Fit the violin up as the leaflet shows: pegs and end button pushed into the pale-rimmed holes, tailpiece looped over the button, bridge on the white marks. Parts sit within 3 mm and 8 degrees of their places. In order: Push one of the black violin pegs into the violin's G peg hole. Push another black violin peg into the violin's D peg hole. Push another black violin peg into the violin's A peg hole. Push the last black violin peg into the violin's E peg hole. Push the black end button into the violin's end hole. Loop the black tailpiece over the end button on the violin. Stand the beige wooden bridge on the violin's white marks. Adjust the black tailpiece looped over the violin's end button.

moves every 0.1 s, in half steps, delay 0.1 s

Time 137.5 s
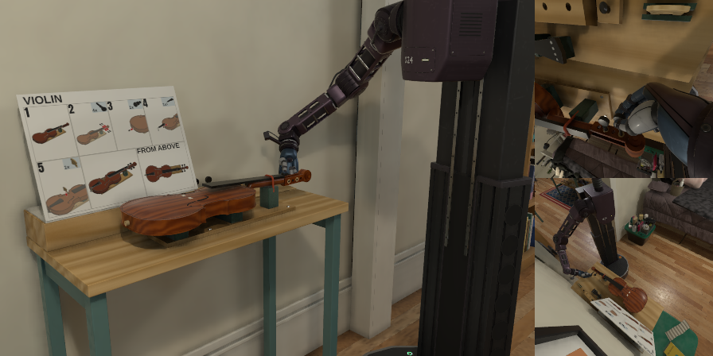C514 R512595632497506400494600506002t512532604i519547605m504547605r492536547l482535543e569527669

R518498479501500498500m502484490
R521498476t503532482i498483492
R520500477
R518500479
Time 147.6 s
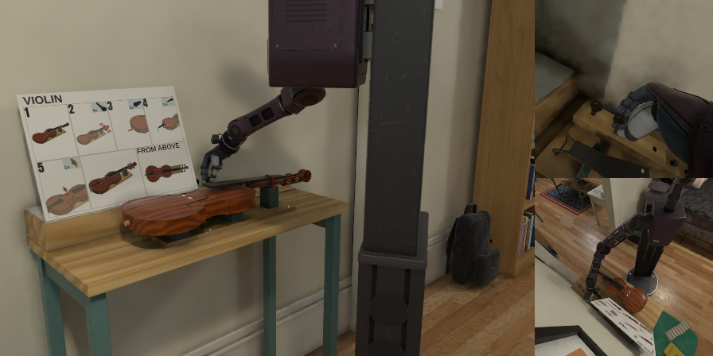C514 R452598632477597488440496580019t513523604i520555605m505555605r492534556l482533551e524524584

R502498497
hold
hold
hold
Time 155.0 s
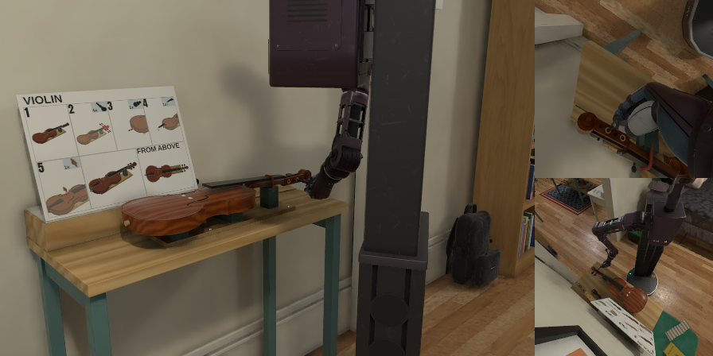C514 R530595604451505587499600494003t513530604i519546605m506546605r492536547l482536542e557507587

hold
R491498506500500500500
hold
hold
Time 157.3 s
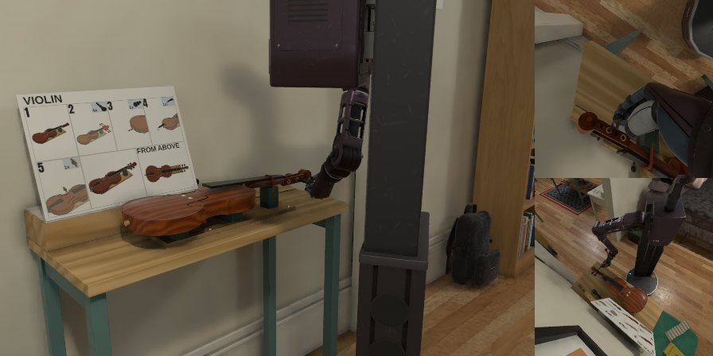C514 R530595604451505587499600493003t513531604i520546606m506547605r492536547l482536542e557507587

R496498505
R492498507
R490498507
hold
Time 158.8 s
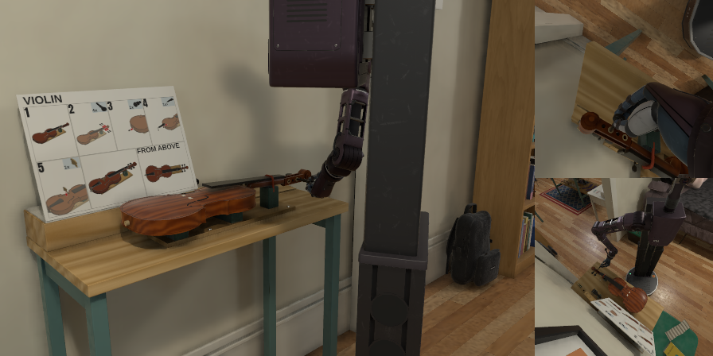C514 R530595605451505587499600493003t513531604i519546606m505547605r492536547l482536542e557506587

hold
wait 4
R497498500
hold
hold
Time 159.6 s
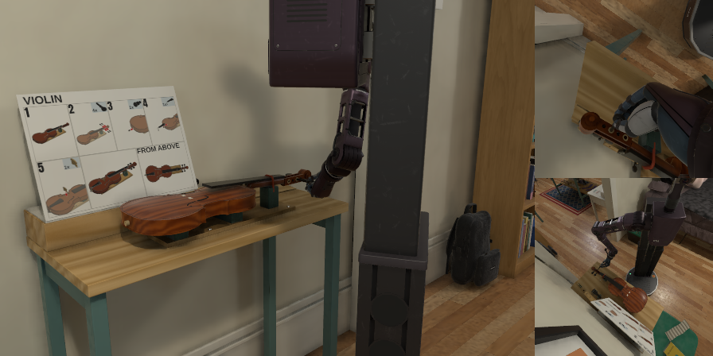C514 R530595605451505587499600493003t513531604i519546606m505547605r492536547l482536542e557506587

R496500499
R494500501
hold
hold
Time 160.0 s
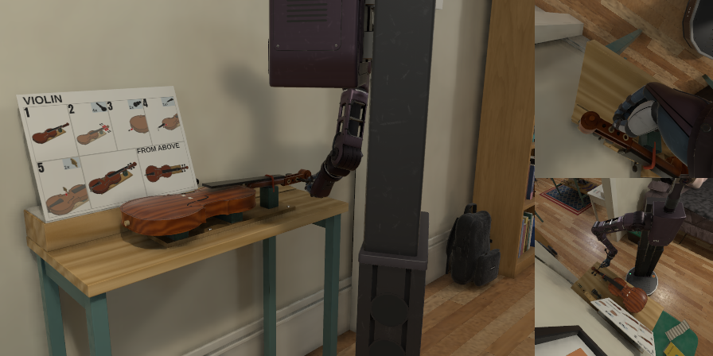C514 R530595605451505587499600493003t513531604i519546606m505547605r492536547l482536542e557506587

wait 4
R497498500
R494500501
R490500503
R488502503
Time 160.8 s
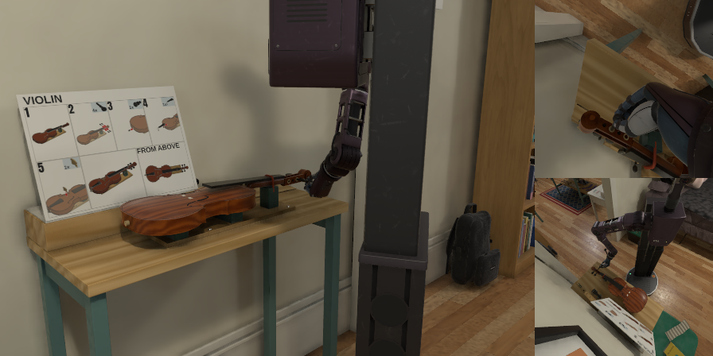C514 R529595606451505587500600493003t513531604i519546606m505547605r492536547l482536542e557506588

R488500503
R489500502
hold
hold
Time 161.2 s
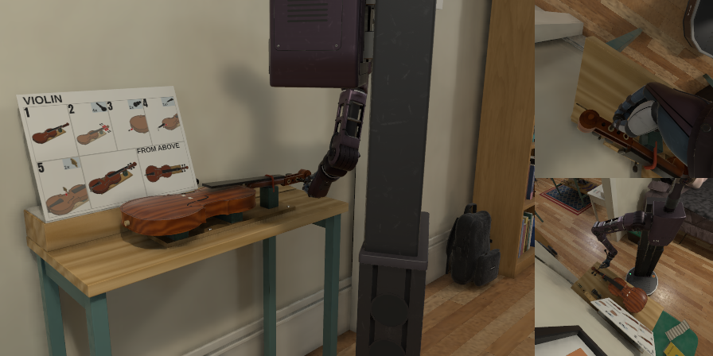C514 R528595606451506587500600493003t513531604i519546606m505547605r492536547l482536542e556506588

hold
Rt500507497i500496498m500496498
Rt500501500i500499500m500499500
Rt500498500i500502500m500502500
Rt500496500i500504500m500504500
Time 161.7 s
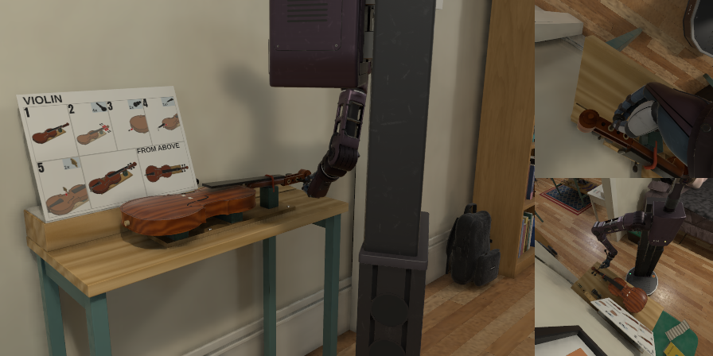C514 R528595606451506587500600493005t513529604i520547606m506547605r492536547l482536542e556507588

Rt500490500i499513500m500512500r500500501l500499501
Rt500489500i500512500m500511500r500497503l501498503
Rt500494501i500508500r500498505l500499503
Rt500498500m500502500r500499503l500499505
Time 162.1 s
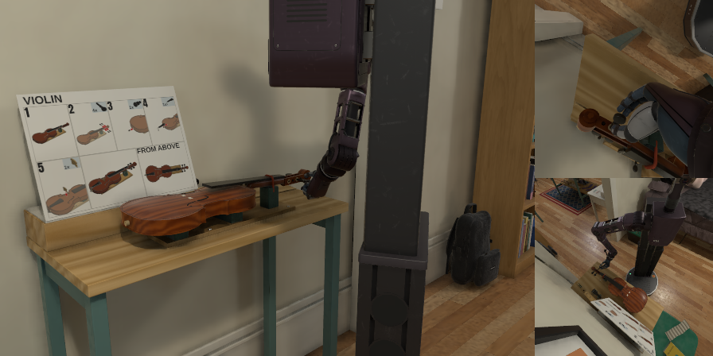C514 R527595606451505587499600493025t513520604i519558606m506558605r492534549l482534544e556506588

Rt500501500r500500502l500499504
Rr500500502
Rl501499502
Rr500500502
Rr500500502
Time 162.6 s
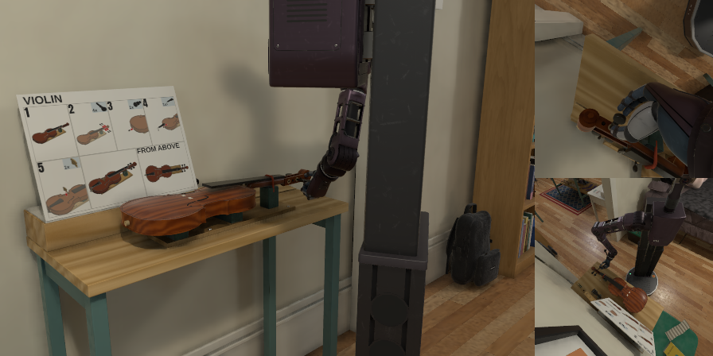C514 R528595606451505587499600493026t513520604i520559606m506559605r492534554l482532550e556506588

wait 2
R498498499501502498500r500500501
R500498497502504497500
R501498496504506495500
R501500496504506495500
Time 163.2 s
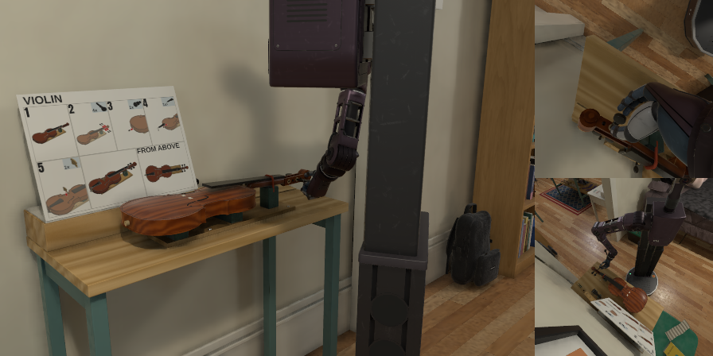C514 R528595606453505588501600495026t513520604i520559606m506559605r492533555l482532550e556507587

hold
hold
R498498499
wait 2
Rt500505500i500494500m500495500
hold
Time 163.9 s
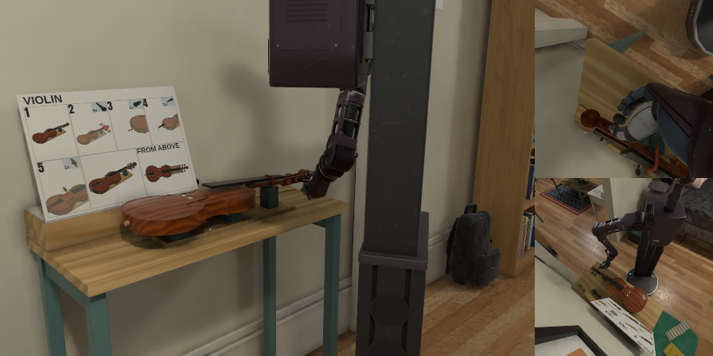C514 R528595606454505589502600496026t513520604i520559606m506559605r492533555l482532550e556507587

Ri500493500m500495500
Rt500504500i500493500m500494500
Rt500503500i500493500m500495500
Rt500504500i500493499m500494500
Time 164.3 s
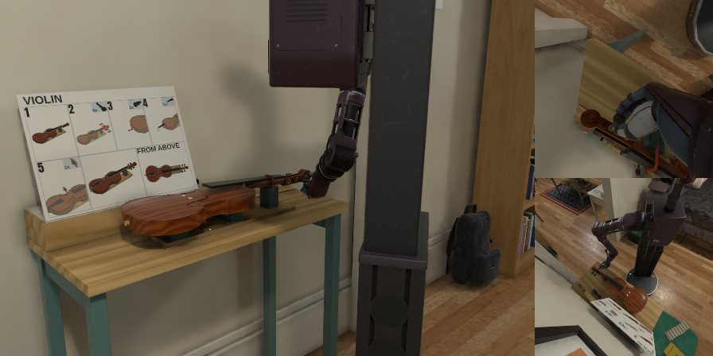C514 R528595606454505589502600496012t513526604i520550606m506551606r492533555l482532550e556507587

Rt500504500i500493499m500494500
Rt500504500m500494499
Rt500501500i500499500
Rt501515494i498493496m499494496r500500499
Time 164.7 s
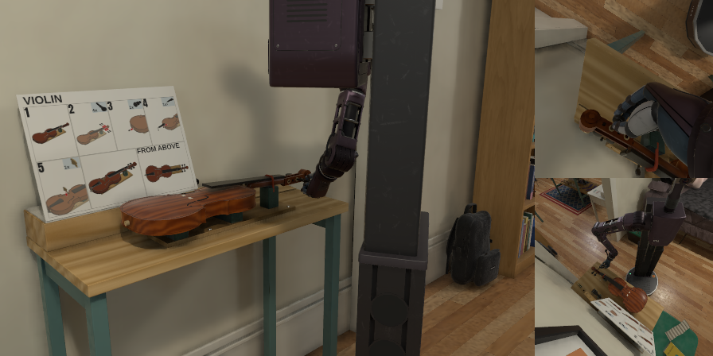C514 R528595606454505589502600496005t513528605i520545606m506546606r492533555l482532550e556507587

Rt504530485i496486492m498488492r500500498l500500498
Rt506538477i495480489m498483488r500500497
R498500499t506536478i495481490m498483489l501500498
R496500499501502498500i495480490r500500498l501501498
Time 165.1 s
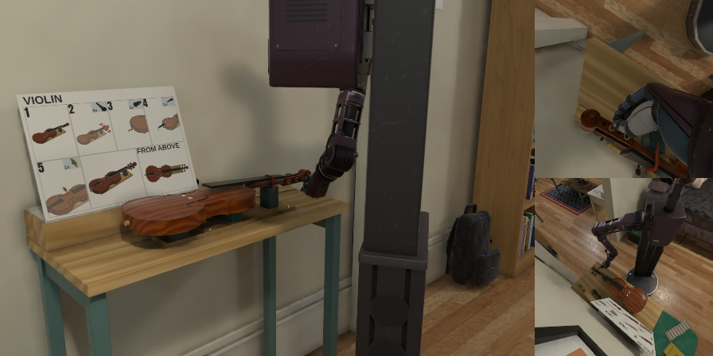C514 R528595606454505589502600496002t513531604i520545605m506545605r492533553l482532548e556507587

R492500504504502498500m498482489r500500498
R484500511503502500500r500500498l500500498
R482498517
R478498519r500500498l500500498
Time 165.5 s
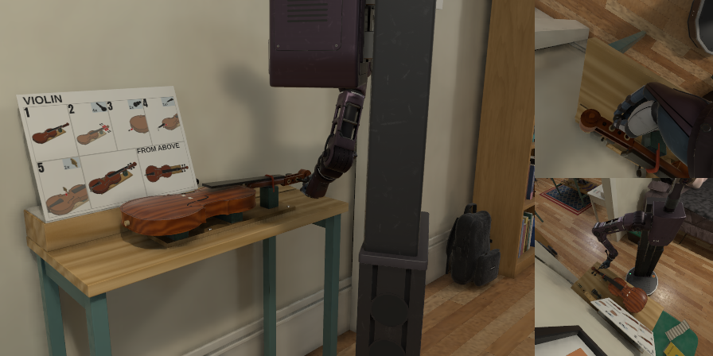C514 R527595607455504589503600497001t513531604i520545605m505545605r492533551l483533546e556508587

R478498519
R481498518
Ri494479489r500501498l500501499
R492498507
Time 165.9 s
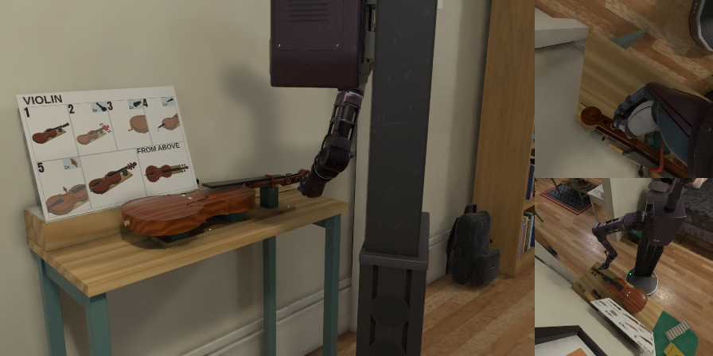C514 R525595608455504589503600496001t513531603i521545605m505545605r492533549l482533544e555508587

R497496500
R501498496
R501498496t505534479i494479488r499501499l500501499
R501498496
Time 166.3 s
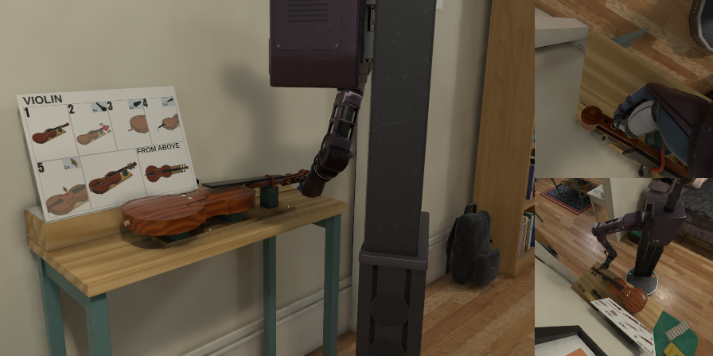C514 R525595609455504589503600497001t513531603i520545606m505545605r492534548l482534544e555508587

hold
hold
R502498494t502519492i497489495m499490495
R503496490t501500500i499500500m500499500
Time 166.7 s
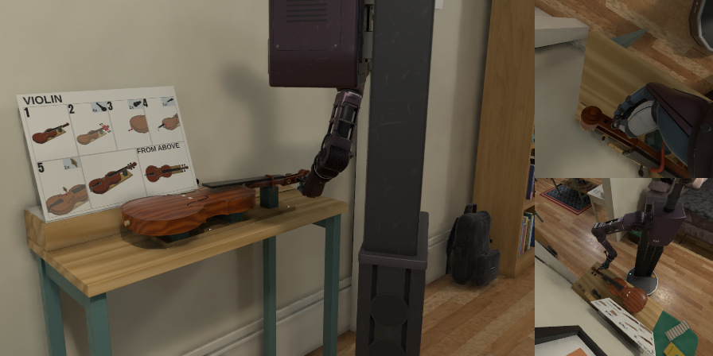C514 R525595609455504589502600497002t512531604i521545605m505546605r491535547l482535543e555508587

R509492482t500498500i500502500m500502500
R516484472t500496500i500504500m500504500
R517466468498504503500t500490500i501514500m500510499r500500501l500500501
R509444472494510508500i501515499m500512498r500499503l501498503
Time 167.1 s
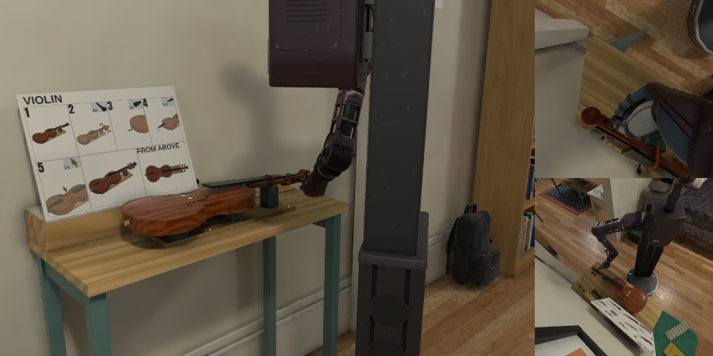C514 R528592604456504590502600496012t512526604i521551606m505552606r491535547l482535543e556506588

R490430483487522518500i499509499r500499506l500498504
R472424494480534527500t500498500m500504500
R458428503472544537500i499498500m500499501
R446434509469550542500r500500502l501500501
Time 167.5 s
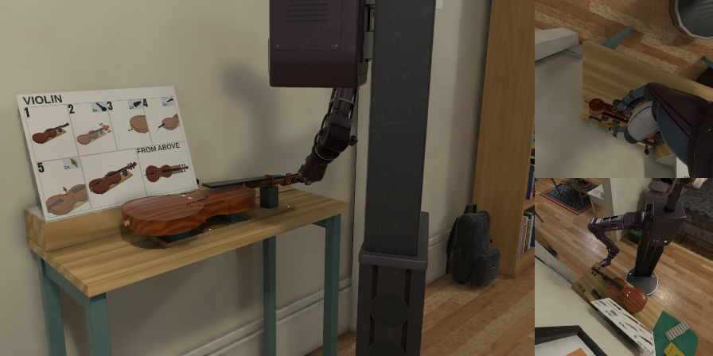C514 R526581603469509595488598487028t513520604i520560605m505561605r491534552l482533547e554497591

R435450514468552543500r500500502l501500501
R427464517468552543500l501500501
R419476521468552543500r500500502l500500501
R414482525466552542500l500500501
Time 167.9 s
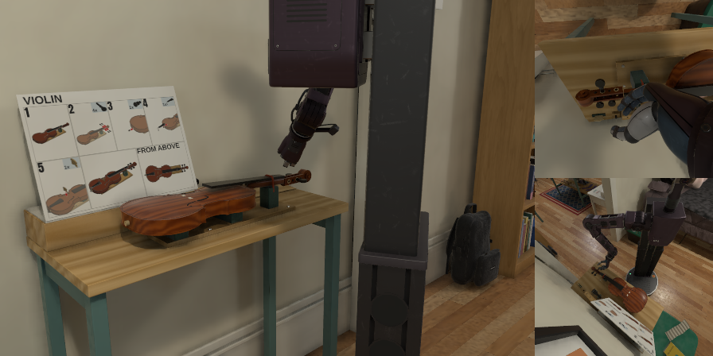C514 R515573606498525597456586476026t513520604i520559605m505559605r491534554l482533548e549485595

R408486526465552544500l500500501
R411486525466552545500l500500502
R412486527466552545500
R415486526466552545500
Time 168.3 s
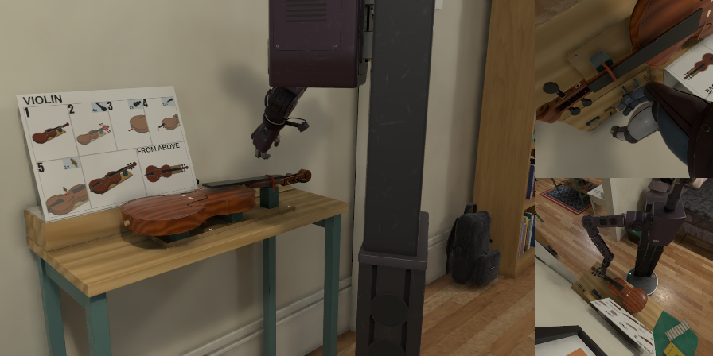C514 R499571610519549585426564480026t513520604i520559605m505559605r491534556l482533550e547483596

R418490526465550544500
R422498524465550544500
R429506522468550543500
R432510521468552543500
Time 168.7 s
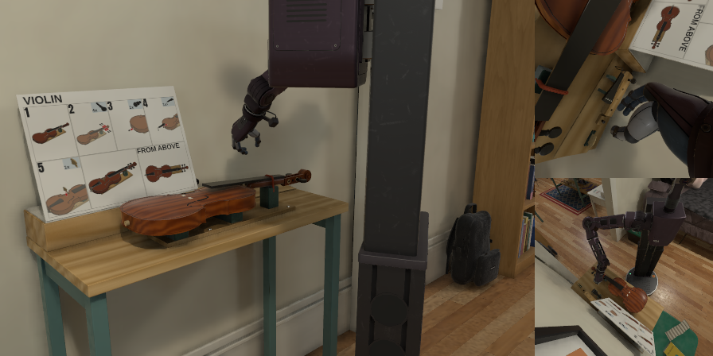C514 R484570615527573563407538497026t513520604i520559605m505559605r491534556l482533550e546487596

R436514519466552545500
R437516518466552545500
R438516519466552545500
R438516519468552543500e482550491
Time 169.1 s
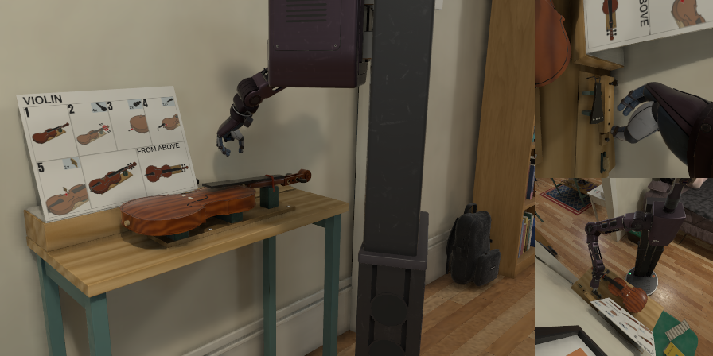C514 R470574618519593532405510529026t513520604i520559605m505559605r491534556l482533550e543498594

R441518518468552543500
R441524518469550542500
R442532517469548542500
R445542516471546538500
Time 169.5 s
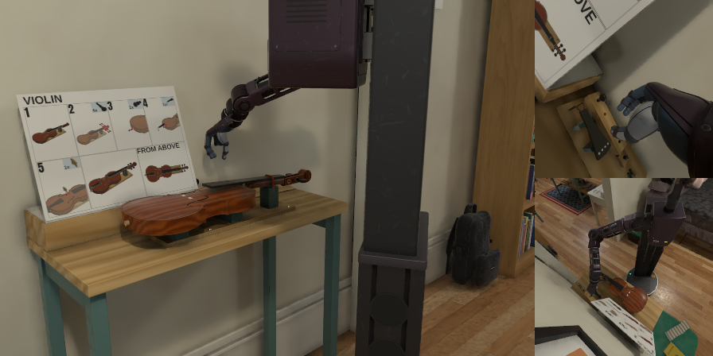C514 R460578621502599510416496555026t513520604i520559605m505559605r491534556l482533550e540506593

R449548514474544535500
R453548512476540532500
R463538510482530527500
R475528504488520519500
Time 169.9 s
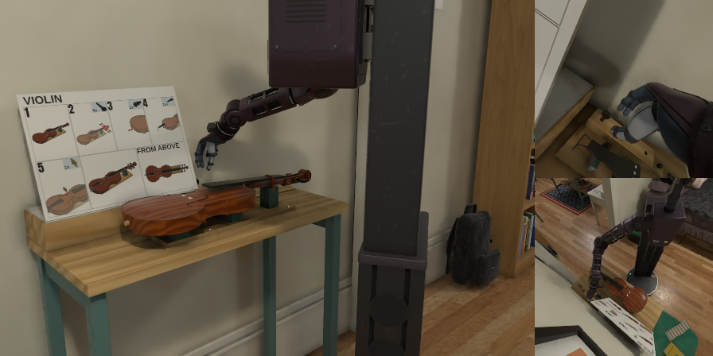C514 R450587623480598494436492577026t513520604i520559605m505559605r491534556l482533550e533520587

R486514502496510509500
hold
hold
hold
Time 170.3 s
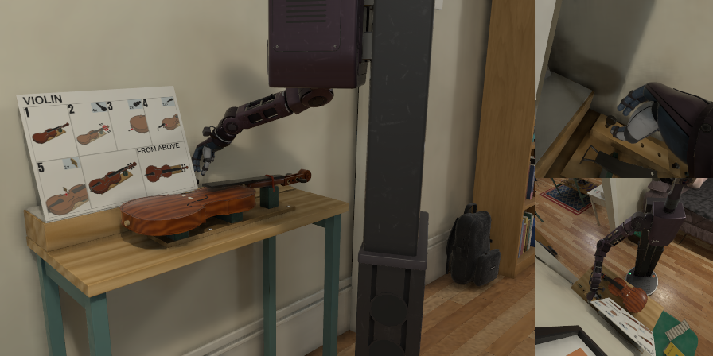C514 R447589624474596492442491581026t513520604i520559605m505559605r491534556l482533550e530525584

hold
hold
R502498497
hold
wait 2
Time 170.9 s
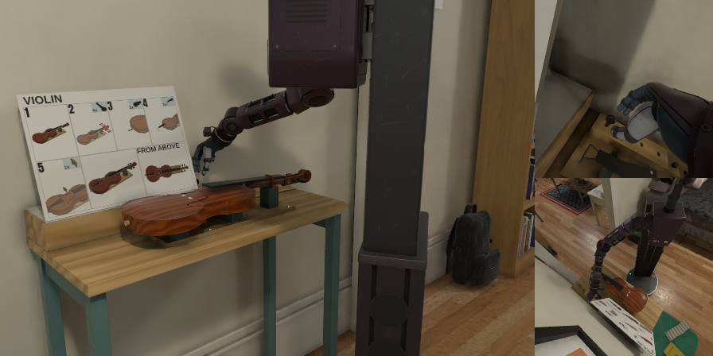C514 R447589624474596492442491581026t513520604i520559605m505559605r491534556l482533550e530525584

R493508502t500503501i500497500m500497500
R487518508t501509498i499496499m500495498r500500499l501500499
R484532505t500503500i500497500m500497500r501500500l501500500
R483538502t501511497i499494499m500494498r500500499l500500499
R487534498t500497501i500502501m500501501r500500501l500500501
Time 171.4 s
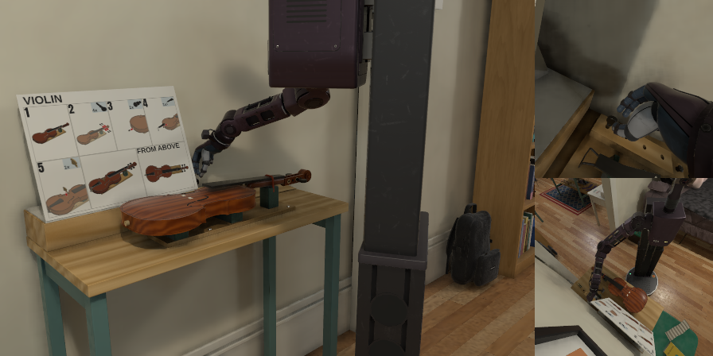C514 R446593625474596492442491581017t513526603i520555605m505555604r492534555l482533550e527526583

R492522497t501508498i500496499m500496499r500500499l500500499
R498510496502500501500t499494502i501502501m500503501r500500501l500500501
Rt499496501
hold
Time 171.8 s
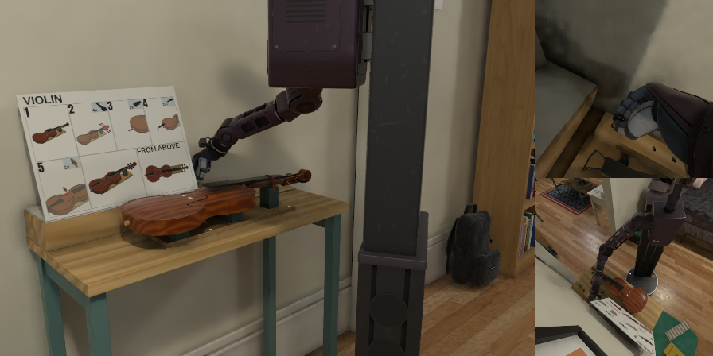C514 R444598625474596492442491581011t514529603i520553605m505553604r492534555l482533550e522529581

R501498498
hold
Rt500505500i500494499m500495500r500500499
hold
Ri500494500m500495500
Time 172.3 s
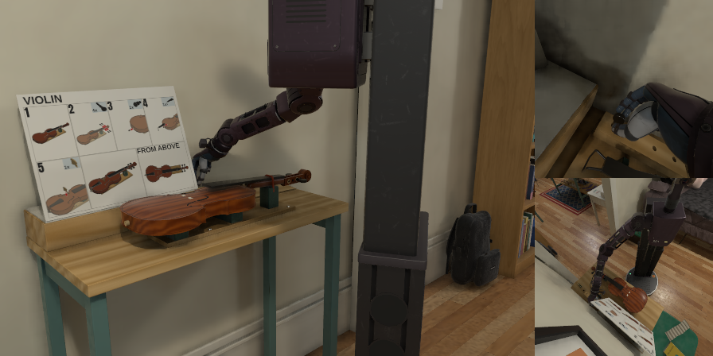C514 R444598625474596492442491581014t513525604i520552605m505553605r492534556l482533551e523529581

Rt500504500i500496500m500495500
Rt500504500i500496500m500495500
Rt500504500i500495500m500495500
Rt500501500i499498500m500499500
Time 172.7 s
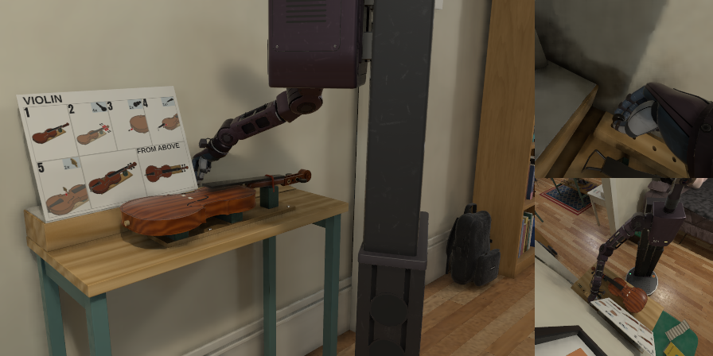C514 R444598625474596492442491581006t513529605i521547605m505548606r492534555l482533551e523529581

Rt501507497i499497498m500497498l500500499
Rt501514495i498495497m499495497r500500498l501500498
Rt502517493i498493497m499493496
Rr500500497l501500498
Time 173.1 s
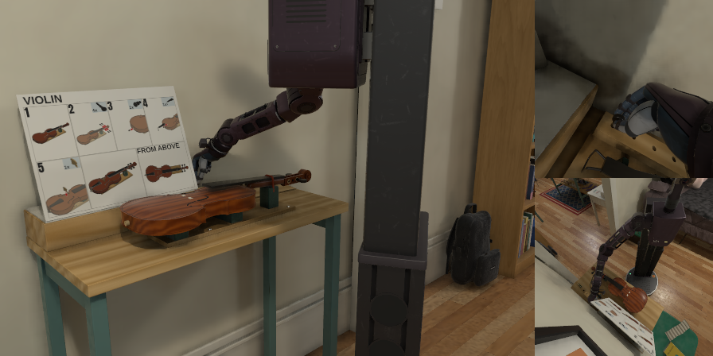C514 R444598625474596492442491581004t513530604i520546605m505547605r492534555l482533550e523529581

R500498497t502515494i498492497m500493496l501500498
Rr500500498
Rr500500498l500500498
R500492497
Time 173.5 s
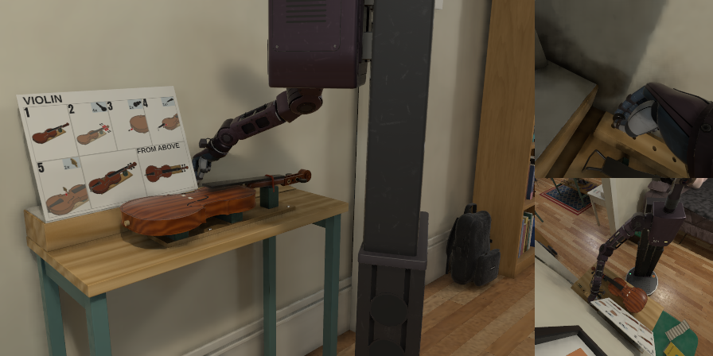C514 R444598625474596492442491581003t513531604i519547605m506547605r492534552l483533547e522529581

R500480497m499493497r500500498l500500498
R501466498
R502454497500498500500t501514495r500500498l500500498
R508448496504494495500
